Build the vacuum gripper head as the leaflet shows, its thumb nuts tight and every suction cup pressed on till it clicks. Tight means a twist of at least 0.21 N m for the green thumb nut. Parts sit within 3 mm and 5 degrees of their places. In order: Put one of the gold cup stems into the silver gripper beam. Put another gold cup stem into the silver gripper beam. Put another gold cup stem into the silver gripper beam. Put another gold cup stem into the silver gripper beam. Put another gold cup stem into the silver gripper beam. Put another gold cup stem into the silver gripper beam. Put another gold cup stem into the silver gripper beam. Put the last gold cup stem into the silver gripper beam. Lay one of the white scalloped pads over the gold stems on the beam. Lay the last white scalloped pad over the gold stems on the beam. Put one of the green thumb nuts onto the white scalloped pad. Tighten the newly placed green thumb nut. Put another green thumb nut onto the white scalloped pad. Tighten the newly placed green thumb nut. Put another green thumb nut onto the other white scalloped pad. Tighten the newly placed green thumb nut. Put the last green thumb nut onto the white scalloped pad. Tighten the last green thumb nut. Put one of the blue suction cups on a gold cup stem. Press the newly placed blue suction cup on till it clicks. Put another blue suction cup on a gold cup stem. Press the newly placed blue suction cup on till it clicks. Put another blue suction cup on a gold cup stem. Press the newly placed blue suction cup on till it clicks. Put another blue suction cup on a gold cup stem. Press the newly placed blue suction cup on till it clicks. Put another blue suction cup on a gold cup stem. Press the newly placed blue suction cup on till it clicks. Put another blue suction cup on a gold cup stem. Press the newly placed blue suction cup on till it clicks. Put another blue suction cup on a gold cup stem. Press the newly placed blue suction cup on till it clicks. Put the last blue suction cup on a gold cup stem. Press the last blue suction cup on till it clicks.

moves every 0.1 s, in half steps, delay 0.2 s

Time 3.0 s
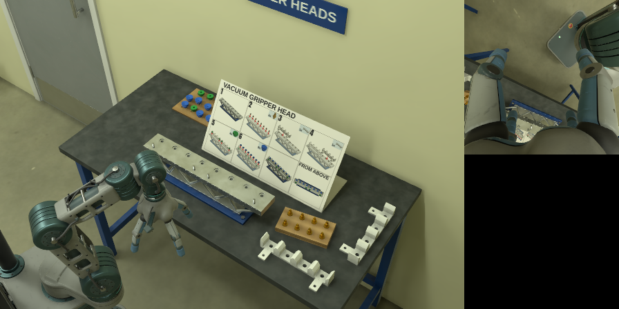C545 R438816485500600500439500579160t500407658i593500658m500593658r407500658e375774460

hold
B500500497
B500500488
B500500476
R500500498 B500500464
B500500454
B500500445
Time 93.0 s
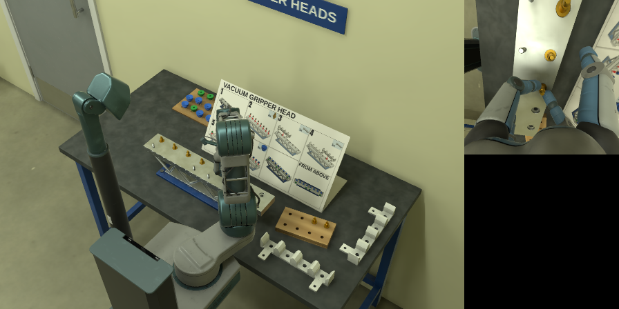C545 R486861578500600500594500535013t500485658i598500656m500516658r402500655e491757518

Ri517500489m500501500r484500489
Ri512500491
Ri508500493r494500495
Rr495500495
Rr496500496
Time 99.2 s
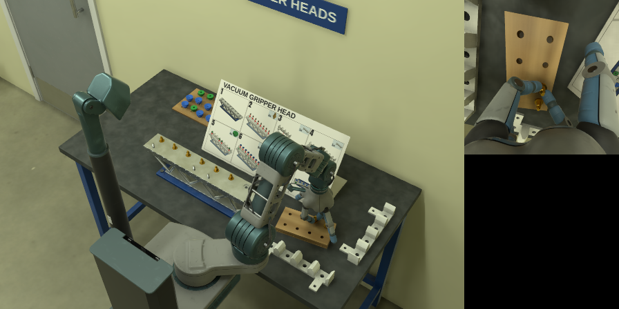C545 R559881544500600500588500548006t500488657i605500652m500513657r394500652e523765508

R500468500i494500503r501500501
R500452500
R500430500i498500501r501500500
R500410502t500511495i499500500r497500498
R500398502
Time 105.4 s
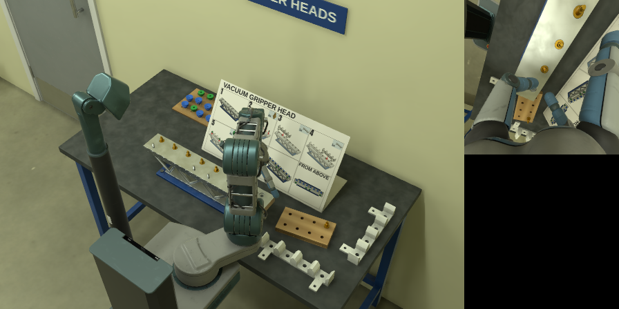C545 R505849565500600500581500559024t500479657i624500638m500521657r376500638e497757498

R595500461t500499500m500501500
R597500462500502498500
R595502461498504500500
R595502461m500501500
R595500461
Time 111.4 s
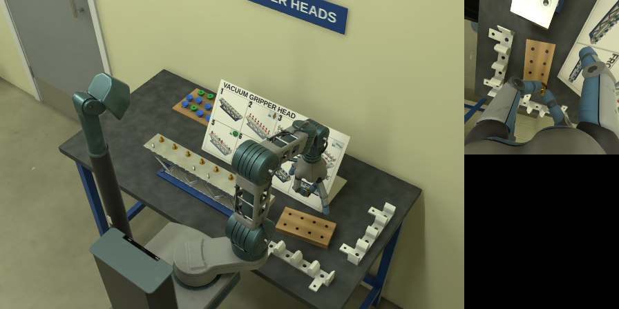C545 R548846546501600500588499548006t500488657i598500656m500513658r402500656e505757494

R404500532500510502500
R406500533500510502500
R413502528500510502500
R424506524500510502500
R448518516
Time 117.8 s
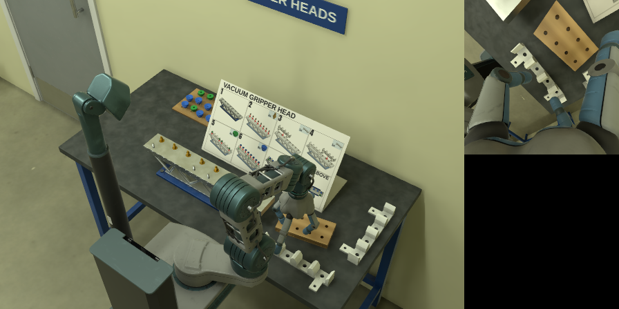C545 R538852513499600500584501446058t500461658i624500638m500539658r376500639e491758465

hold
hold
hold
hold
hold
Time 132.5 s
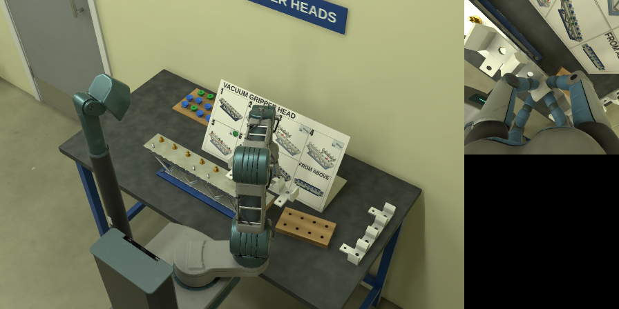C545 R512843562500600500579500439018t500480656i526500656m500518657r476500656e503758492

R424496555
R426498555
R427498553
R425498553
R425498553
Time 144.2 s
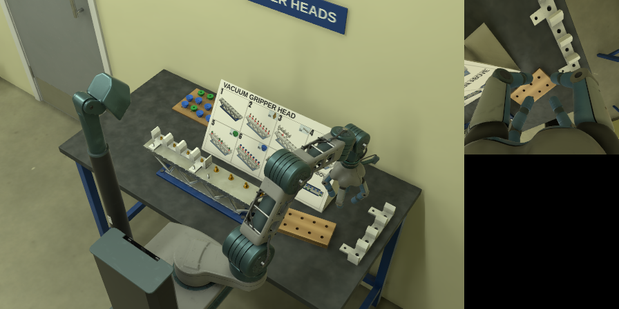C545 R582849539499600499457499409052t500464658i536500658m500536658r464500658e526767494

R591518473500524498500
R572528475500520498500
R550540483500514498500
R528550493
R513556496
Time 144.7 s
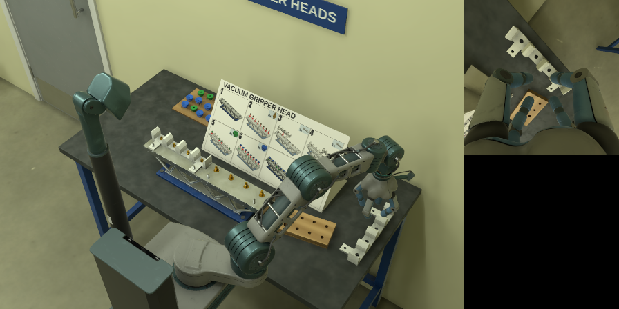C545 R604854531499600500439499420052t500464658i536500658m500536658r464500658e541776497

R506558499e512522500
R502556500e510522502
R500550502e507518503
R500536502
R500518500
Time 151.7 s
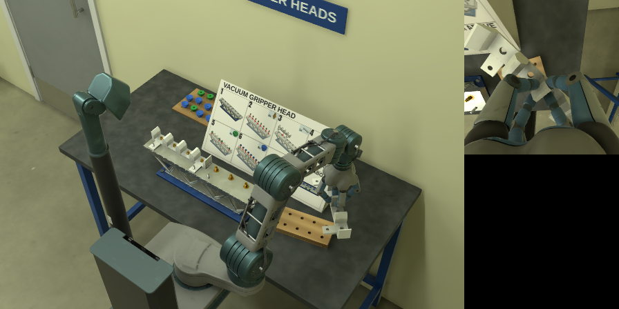C545 R570842533500600500509500400018t500482657i526500657m500519657r476500658e518763485

R440494513500464502500
R438494516500466502500
R435494522500468502500
R427494529500474500500
R421494538500480500500
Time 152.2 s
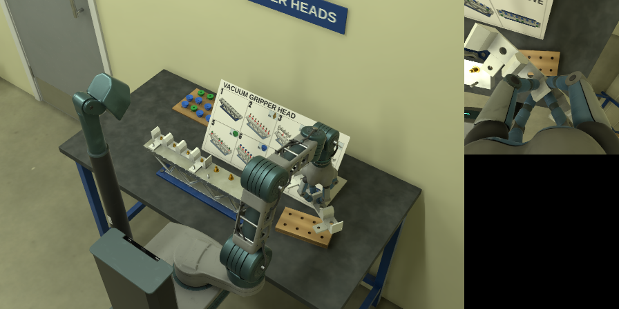C545 R554841537500600500541500409018t500482657i526500657m500519657r476500658e510760482

R420496546500482502500
R421498550500482502500i467499481m500469479r534499480
R423498550500482502500
R421498550500482500500
R421498548500482500500t500520489i467499481r534499481
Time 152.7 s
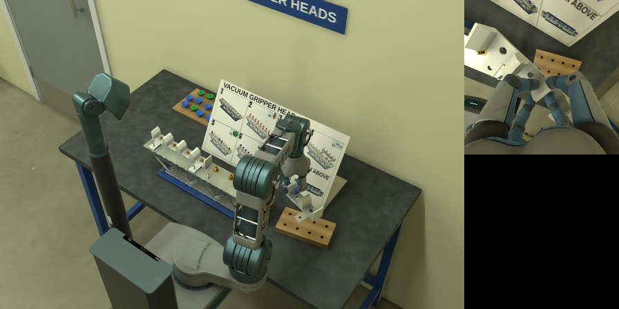C545 R534840547500600500558500419018t500482657i526500657m500519657r476500658e505758483

R421498548500482502500i467499481r534499481
R421498550500482502500i467499481r533499481
R423498550500484500500i467499481r533499480
R423498548502484500500i467499481r533499480
R428500545502484502500i467499481r533499480e488510539
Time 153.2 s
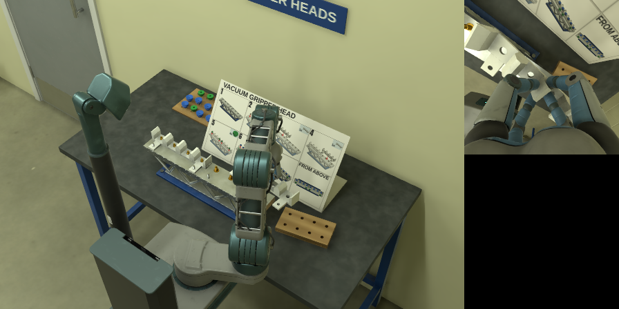C545 R514840560500600499571500429018t500482657i526500657m500519657r476500658e503758491

R442502536500486502500i467499481r533499480
R459506523500490500500i467499481r533499480
R475510515i467499481r533499481
R486514510i467499481r533499481
R493516505i467498481r533498480
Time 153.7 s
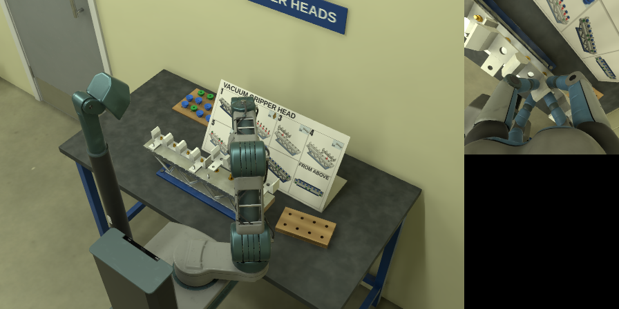C545 R497841570500600499579500439018t500482657i526500657m500519657r476500658e500760500

R495518505i467498481r533498480
R495518503i467498481r533498480
R495516503i467498481r533498480
R495518503i467498481r533498480
R495518503i467498481m500468479r533498480
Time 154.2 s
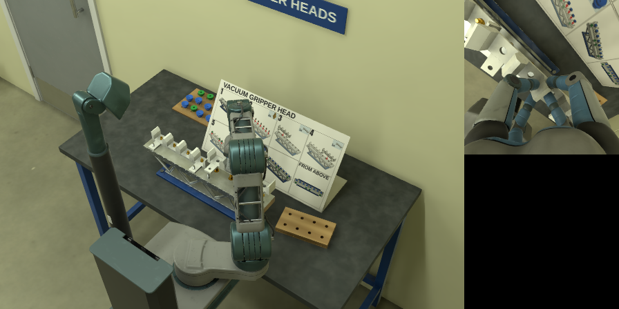C545 R495846572500600500579500439018t500482657i526500657m500519657r476500658e499761503

Ri467498481r533498480
Ri467498481r533498480
R500498500i467498481r533498480
Ri467498481r533498481
Ri467498481r533498481
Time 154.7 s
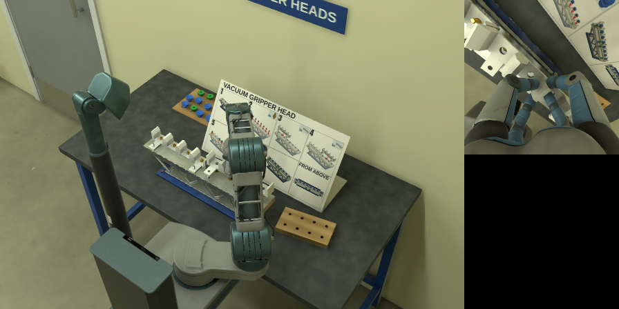C545 R494850573500600500579500439018t500482657i526500657m500519657r476500658e499761504

Ri467498481r533498481
Ri467498481r533498480
Ri467498481r533498480
R498500502i467498481r533498481
R496502501i467498481r533498481
R496502501i467498481r533498480
R498500502i467498481r533498480
Ri467498481m500468478r533498480
Ri467498481r533498480
Ri467498481r533498480
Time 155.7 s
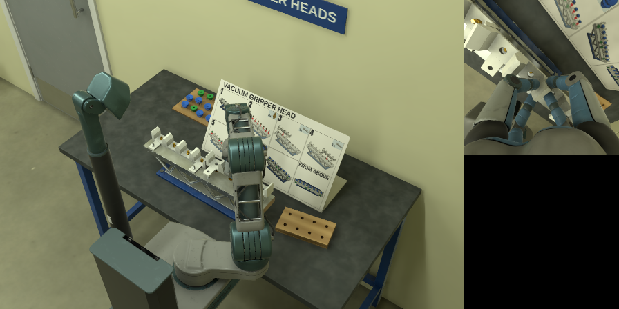C545 R493850573500600500579500439018t500482657i526500657m500519657r476500658e499761505

Ri467498481r533498480
Ri467498481r533498480
Ri467498481r533498480
Ri467498481r533498480
R498500500i467498481r533498480
Ri467498481r533498480
R498502500i467498481r533498480
R498504498i467497481r533497480
R500504498i467497481r533497480
R500504500i467497481r533497480
R500504500i467497481r533497480
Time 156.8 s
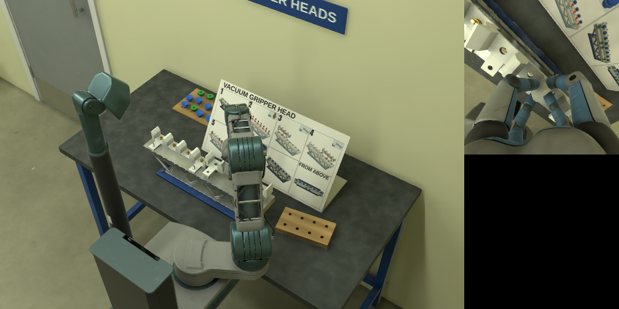C545 R493851573500600500579500439018t500481657i526500657m500519657r476500658e499761505

R498504500i467497481r533497480
Ri467497481r533497480
Ri467497481r533497480
Ri467497481r533497480
Ri467497481r533497480
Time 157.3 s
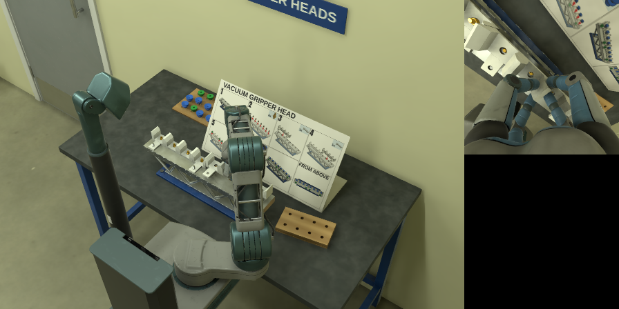C545 R493852573500600500579500439018t500481657i526500657m500519657r476500658e499762506

Ri467497481r533497480
Ri467497481r533497480
Ri467497481r533497480
R500500500i467497481r533497480
R502506500i467497481r533497480
R502508500i467497481r533497480
R500508500i467497481r533497480
R500508500i467497481r533497480
R500508498i467497481r533497480
R500508498i467497481r533497480
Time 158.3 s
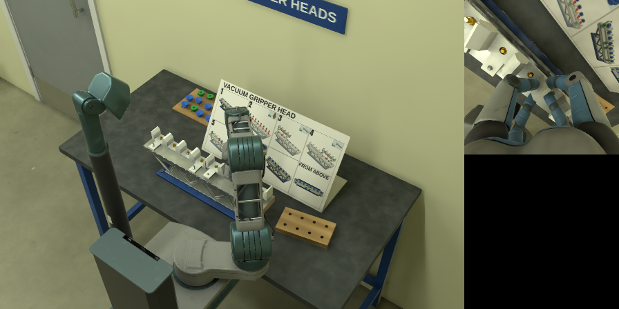C545 R493854573500600500579500439018t500481657i526500657m500519657r476500658e499762506

R500508500i467497481r533497480
R500506500i467497481r533497480
R500502500i467497481r533497480
Ri467497481r533497480
Ri467497481r533497480
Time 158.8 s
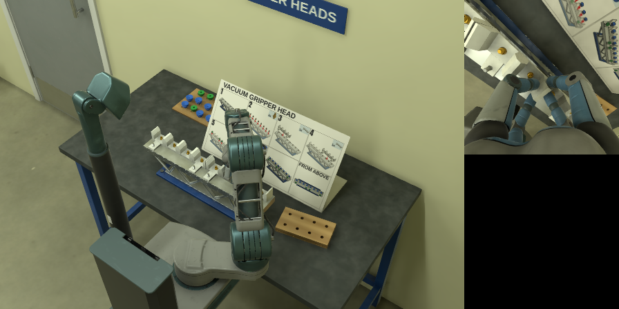C545 R493857573500600500579500439018t500481657i526500658m500519657r476500658e499762507

Ri467497481r533497480
R500500500t500515492i474497486m500475484r526497486
Rt500505498i491499497m500491496r509499497
Rt500499500i501500500m500501500r499500500
Rt500497500i503500500m500503500r497500500
Rt500495500i505500500m500505500r495500500
Rt500486499i512500499m500514499r489500499
Rt500487500i510500500
Rt500491500i503500499m500509500r496500499
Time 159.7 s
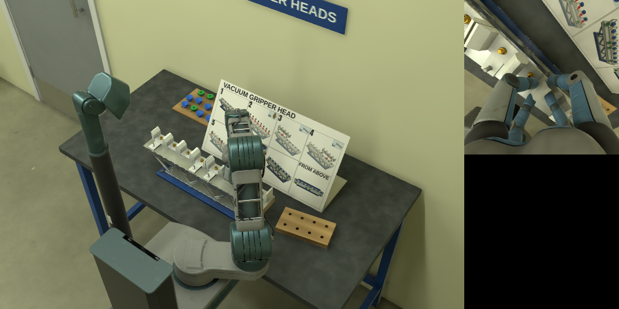C545 R493857573500600500579500439025t500478657i530500658m500522658r473500658e499762507

Rt500493501i497500500m500507501
Rt500494502m500508502r502500500
Rt500493502
Rm500509502
Rt500492503m500509503
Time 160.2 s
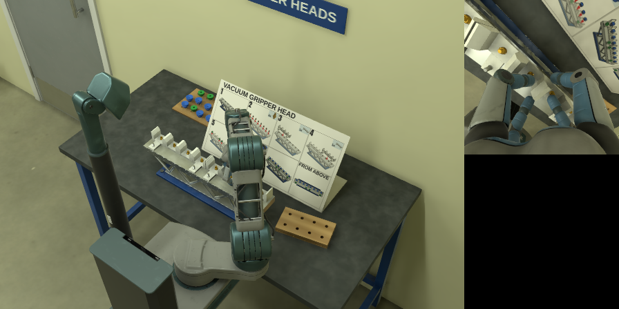C545 R493856573500600500579500439041t500470656i535500657m500530656r465500657e499762507

Rm500510503
Rt500491503m500511503
Rm500511503
R498502502m500509503
R497490504t500492502m500503502
R497478504t500492502m500495499
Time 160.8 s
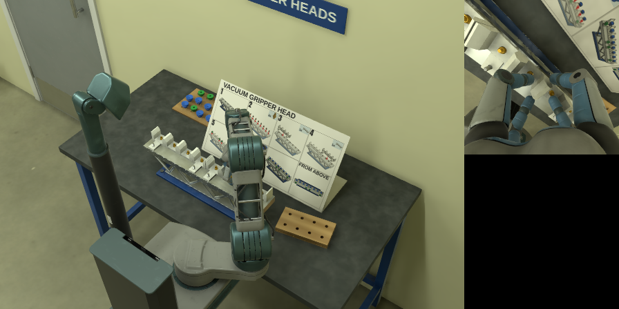C545 R493856573500600500579500439049t500468657i534500658m500536657r466500657e499762507

R498470502t500501500m500493498
R500464500t500505499
R502456500t500506498
R502448500
R502438498
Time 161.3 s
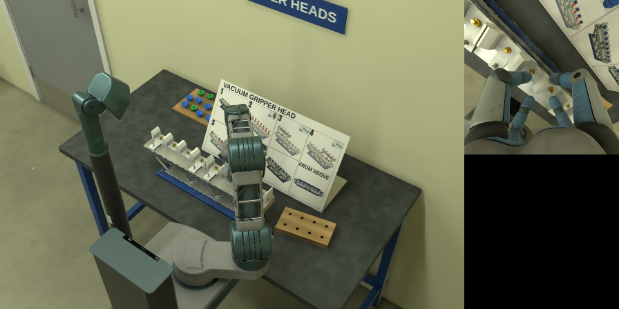C545 R493850573500600500579500439053t500463659i534500658m500535658r466500657e499761505

R500434498
R500446500
R500462500
R500482500
hold
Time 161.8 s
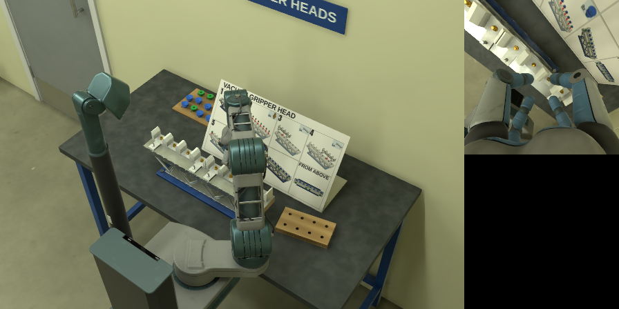C545 R493835573500600500579500439049t500466657i534500658m500534657r466500657e500759502

hold
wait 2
B500500503
B500500508
B500500515
B500500521
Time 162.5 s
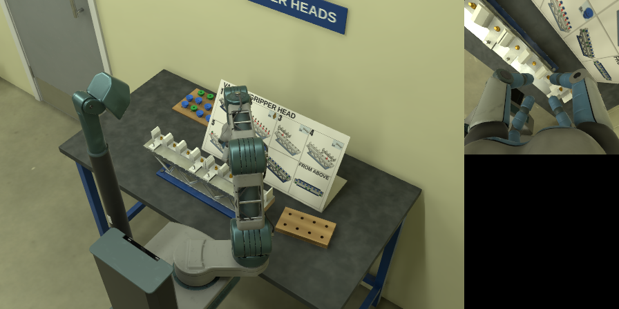C545 R493833573500600500580500439049t500466657i534500658m500534657r466500657e500759502

R498500502 B500500528
B500500534
B500500541
B500500546
R500500500500498500500 B500500551
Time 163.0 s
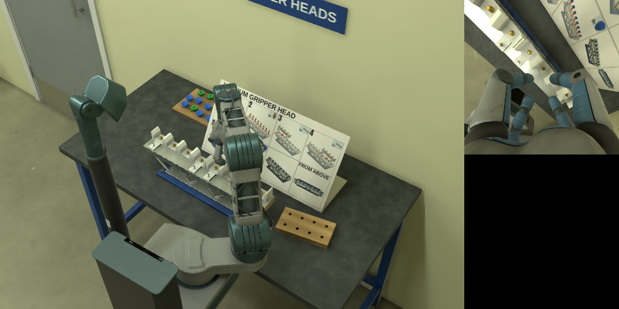C545 R484833576500600500585500447049t500466657i534500658m500534657r466500657e497759506

B500500556
B500500561
B500500566
R498500500 B500500570
B500500573
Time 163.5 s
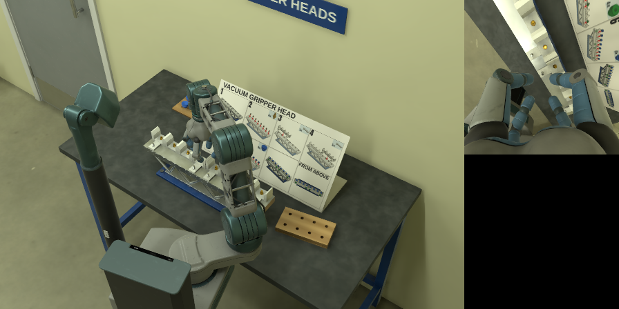C545 R465833581500600500593500463049t500466657i534500658m500534657r466500657e489759515

B500500576
B500500579
B500500582
B500500583
B500500584
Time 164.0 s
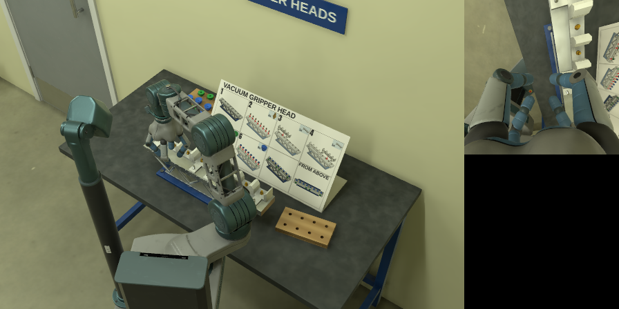C545 R431833580500600500600500493049t500466657i534500658m500534657r466500657e476759524

B500500585
B500500585
B500500584
B500500583
B500500581
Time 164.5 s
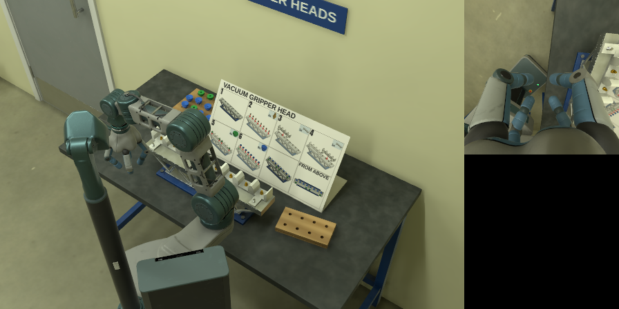C545 R398833568500600500597500525049t500466657i534500658m500534657r466500657e458759529

B500500579
B500500576
B500500573
B500500569
B500500565
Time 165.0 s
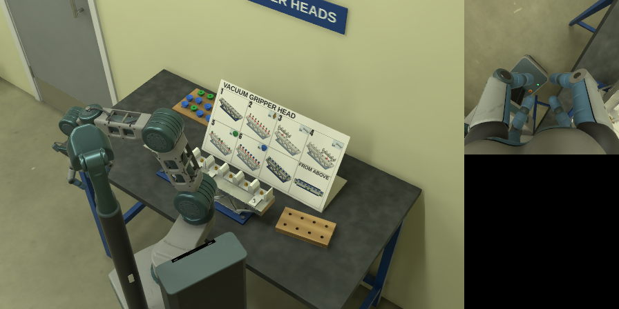C545 R372833548500600500585500553049t500466657i534500658m500534657r466500657e441759528

B500500560
B500500555
B500500550
B500500544
R502500502 B500500538
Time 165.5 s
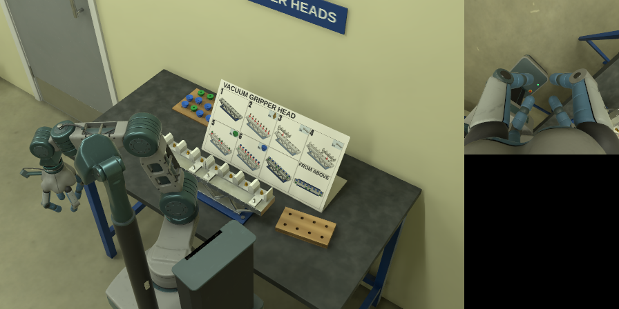C545 R356833526500600500570500571049t500466657i534500658m500534657r466500657e427759524

B500500532
B500500526
B500500519
B500499513
hold
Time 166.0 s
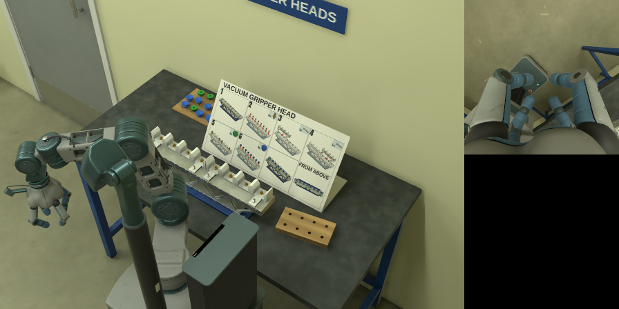C545 R349833513500600500559500581049t500466657i534500658m500534657r466500657e421759521

B503499501
B510499500
R500500502 B519499500
B527500501
B535500502
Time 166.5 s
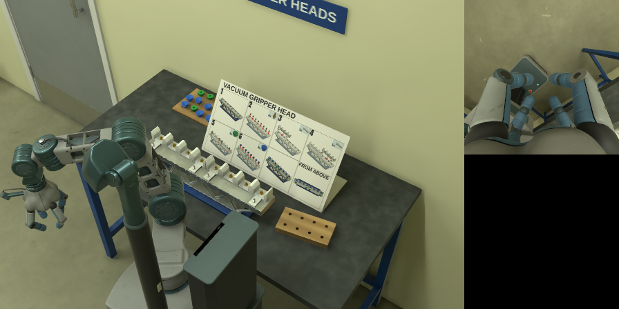C545 R347833512500600500558500582049t500466657i534500658m500534657r466500657e418759521

B542500502
B549500501
B555500501
B560500501
B564500501
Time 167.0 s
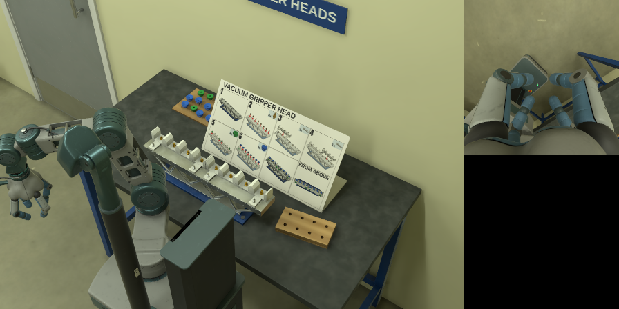C545 R331833524500600500558500582049t500466657i534500658m500534657r466500657e402759533

B567500500
B569500500
B570500500
B569500500
B568500500
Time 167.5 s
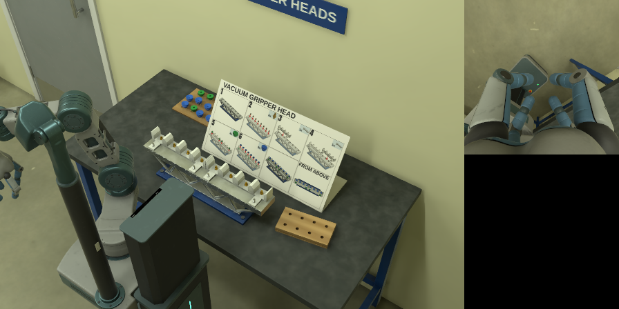C545 R302833544500600500557500582049t500466657i534500658m500534657r466500657e373759554

B565500500
B561500499
B557500499
B551500500
B544500500
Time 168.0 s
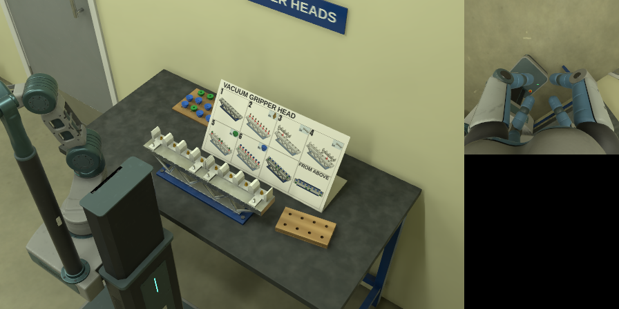C545 R272833566500600500558500582049t500466657i534500658m500534657r466500657e343759575

B537500500
B530500500
B521500500
B512500500
R502498498 B505500499
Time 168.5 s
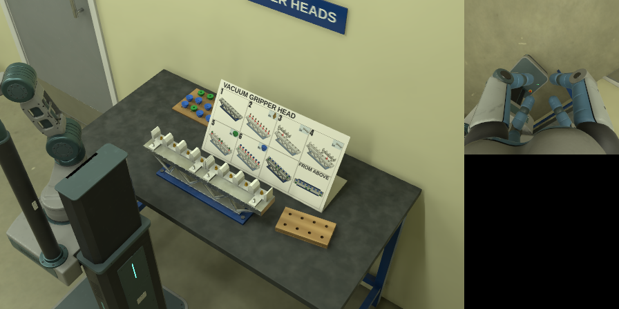C545 R254833579500600500558500582049t500466657i534500658m500534657r466500657e325759588

B501500494
B499500488
B499500480
B500500474
R500500502500502500500 B500500467
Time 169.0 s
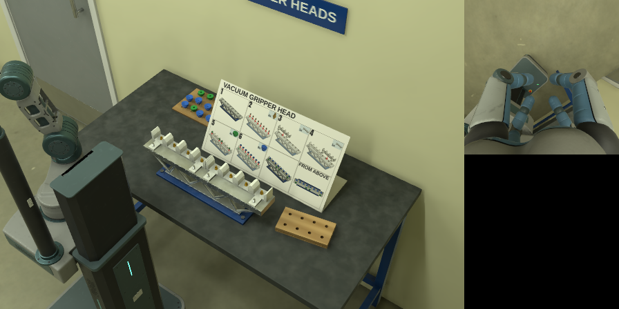C545 R251833582500600500558500581049t500466657i534500658m500534657r466500657e323759590

B500500462
B500500456
B500500451
B500500446
R502500500 B500500441
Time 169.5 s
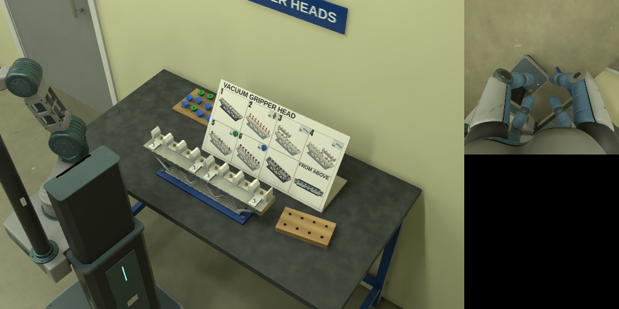C545 R258833595500600500569500572049t500466657i534500658m500534657r466500657e329759594

B500500436
B500500432
B500500429
B499500425
B499500422
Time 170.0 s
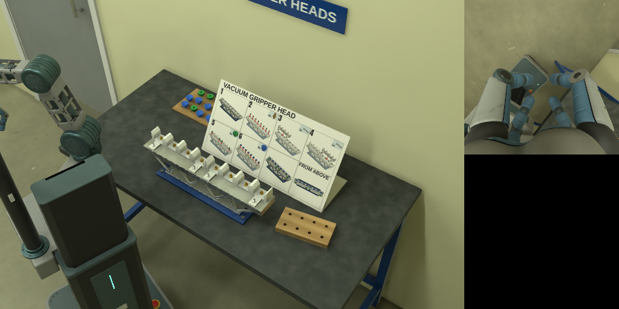C545 R272833616500600500584500555049t500466657i534500658m500534657r466500657e342759598

R502500500 B500500419
B500500418
B500500416
B500500415
B500500415
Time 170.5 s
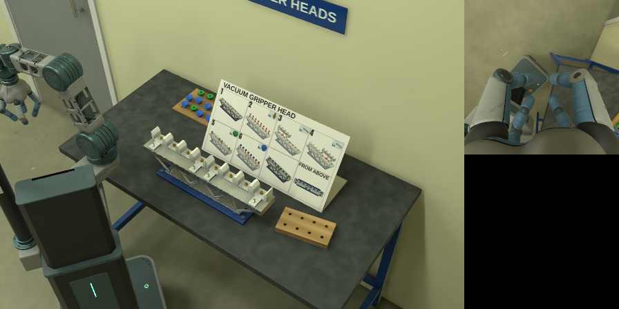C545 R298833636500600500596500528049t500466657i534500658m500534657r466500657e359759599

B500500416
B500500417
B500500418
B500500420
B500500423
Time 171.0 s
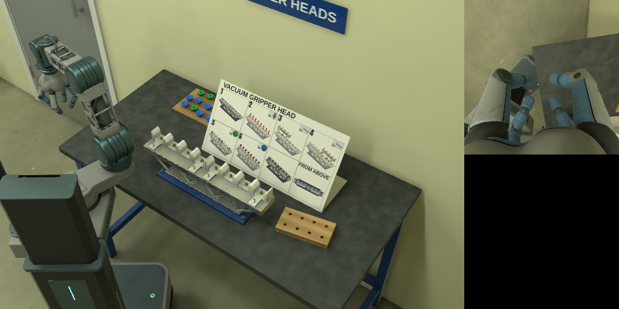C545 R330833649500600500600500496049t500466657i534500658m500534657r466500657e377759594

B500500426
B500500429
B500500433
B500500438
B500500443
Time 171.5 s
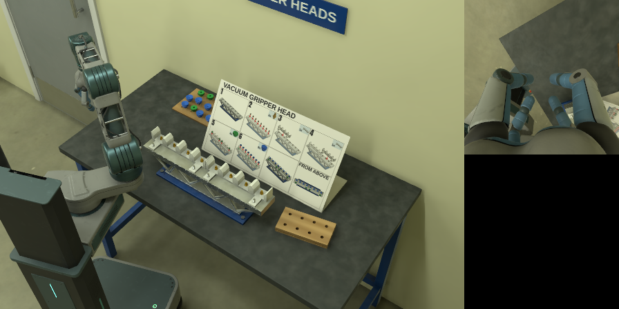C545 R362833651500600500595500467049t500466657i534500658m500534657r466500657e391759586

B500500449
B500500454
R498500502 B500500460
B500500466
B500500472
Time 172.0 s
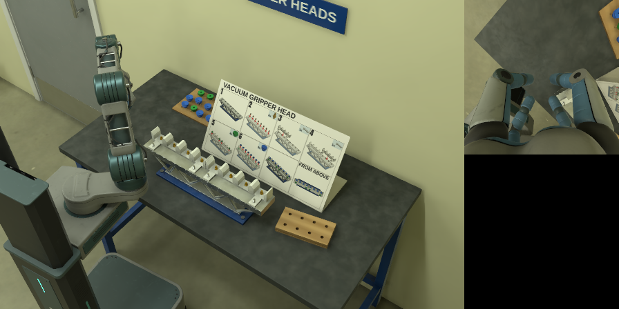C545 R385833647500600500586500448049t500466657i534500658m500534657r466500657e399759577

B500500478
B500500485
R498500500 B500500492
B503500498
B515500500
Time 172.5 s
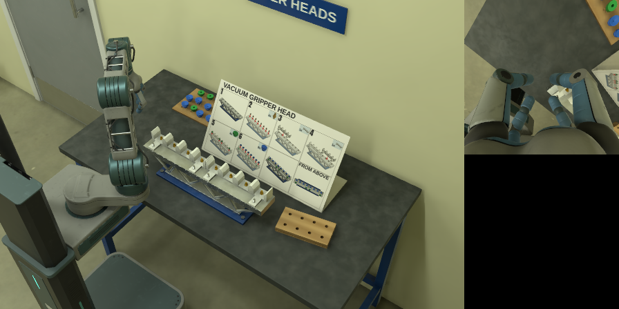C545 R395833644500600500580500440049t500466657i534500658m500534657r466500657e402759572

R502500502 B528500501
B535500501
B530500502
B516500501
hold
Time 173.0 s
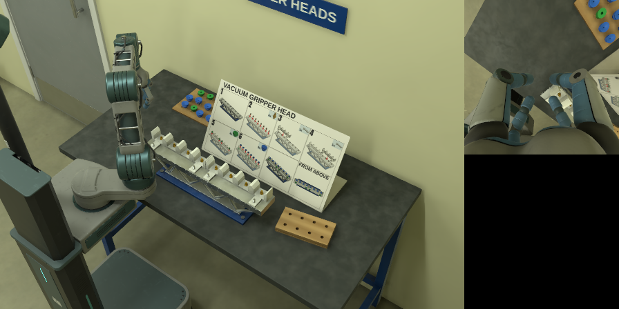C545 R402833652500600500580500440049t500466657i534500658m500534657r466500657e408759580

hold
hold
hold
hold
hold
